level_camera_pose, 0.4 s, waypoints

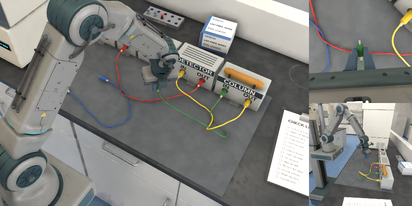R 33 916 779, -6 97 23, 97 1 24, 13. Base. Camera 1804, 2 79 61, 100 -3 0
R508729445494597523597501524013 B500500500

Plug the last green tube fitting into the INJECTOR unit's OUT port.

R507731465509597522592500461000
